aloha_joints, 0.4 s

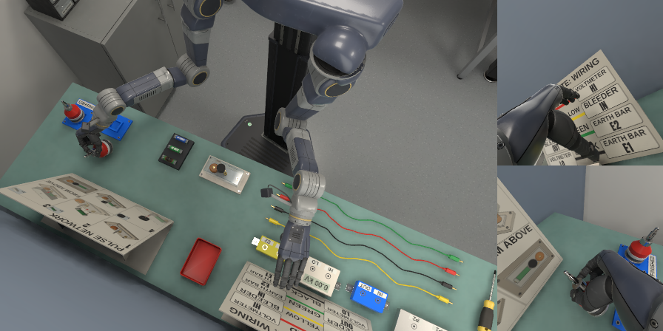R joints 22 19 -7 83 -8 -62 68, 581 -357 68, 46 29 -84, 36 -92 -13, 8, tips 16 30 124, 15 62 125, 7 45 62, -10 43 56, -22 42 51. L joints -42 15 76 115 5 -54 -20, 505 381 197, 46 19 -87, -80 -33 -50, 96, tips 15 12 123, 21 -106 124, 4 -106 125, -13 -107 122, -28 -104 102. Torso joints 635. Base. Camera 606 364 1181, -26 -22 -94, -60 80 -2
[-0.734, 0.259, 1.318, 2.008, 0.085, -0.939, -0.354, 1.00, 0.015, 0.012, 0.123, 0.021, -0.106, 0.124, 0.004, -0.106, 0.125, -0.013, -0.107, 0.122, -0.028, -0.104, 0.102, 0.384, 0.333, -0.117, 1.457, -0.139, -1.080, 1.180, 0.08, 0.016, 0.030, 0.124, 0.015, 0.062, 0.125, 0.007, 0.045, 0.062, -0.010, 0.043, 0.056, -0.022, 0.042, 0.051, 0.635, 0.000, 0.000, 0.000]

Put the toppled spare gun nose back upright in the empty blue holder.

[-0.734, 0.260, 1.317, 2.007, 0.085, -0.939, -0.355, 1.00, 0.015, 0.012, 0.123, 0.021, -0.106, 0.124, 0.004, -0.106, 0.125, -0.013, -0.107, 0.122, -0.028, -0.104, 0.102, 0.471, 0.202, -0.080, 1.533, 0.102, -0.866, 0.979, 0.00, 0.017, 0.048, 0.118, 0.018, 0.044, 0.118, 0.007, 0.045, 0.063, -0.010, 0.042, 0.056, -0.021, 0.041, 0.051, 0.635, 0.000, 0.000, 0.000]
